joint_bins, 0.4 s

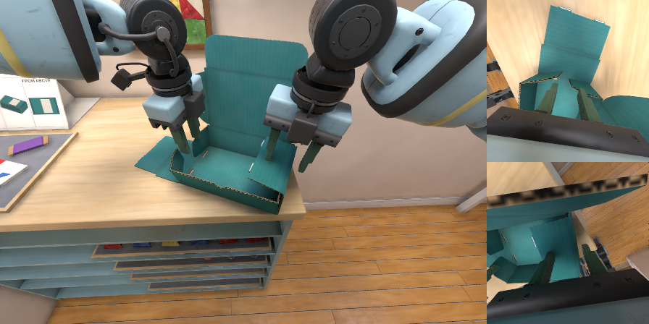R joints 126 31 -70 109 97 -102 101, 477 -96 934, 5 13 -99, -38 -92 -14, 53. L joints 154 22 -112 90 -66 78 -51, 556 94 921, 7 -2 -100, 93 -37 8, 38. Torso joints 280. Base. Head -3 46. Camera 232 -4 1182, 70 -4 -72, -5 -100 0

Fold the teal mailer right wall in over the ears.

141 121 108 119 134 131 127 124 129 128 128 128 128 129 128 88 127 128 128 128 128 128
